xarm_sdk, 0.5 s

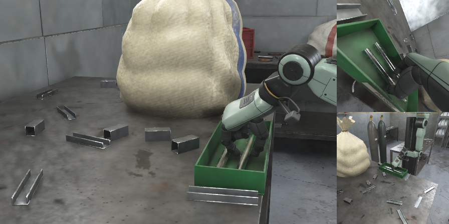R 236 -376 25, -35 -25 -90, 68 -73 -6, 12, tips 19 35 148, 21 78 150, 8 54 76, -13 51 68. Camera 839 339 373, -47 -84 -26, -87 49 -1
arm.set_servo_cartesian([235.9, -375.7, 24.5, -176.0, 25.5, 44.9])
arm.set_gripper_position(90)
arm.move_thumb(19.3, 34.5, 148.2)
arm.move_index(20.6, 77.8, 149.6)
arm.move_middle(7.9, 53.9, 76.0)
arm.move_ring(-13.3, 51.4, 67.6)

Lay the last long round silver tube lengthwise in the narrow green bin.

arm.set_servo_cartesian([235.9, -375.5, 33.1, -176.0, 25.5, 44.9])
arm.set_gripper_position(86)
arm.move_thumb(19.3, 35.5, 148.2)
arm.move_index(20.4, 78.0, 150.3)
arm.move_middle(7.9, 53.9, 75.9)
arm.move_ring(-13.3, 50.6, 68.0)
